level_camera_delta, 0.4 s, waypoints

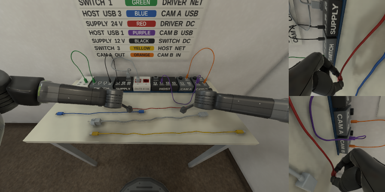R 361 414 357, 73 69 0, 0 1 100, 1, tips 14 36 124, 16 59 126, 7 44 64, -10 42 58, -22 41 52. L -250 415 365, -73 69 0, -1 0 -100, 2, tips 15 -34 124, 16 -57 126, 7 -45 64, -10 -43 57, -22 -41 52. Base. Head 0 35. Camera 465, 0 70 71, 100 0 0

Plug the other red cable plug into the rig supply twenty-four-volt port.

R480454502500500537499t501506499i501494498m500500500r500500500l500500500 L516454501500500463499t501493498i501508498m500500500r500500501l501501500 B500500500
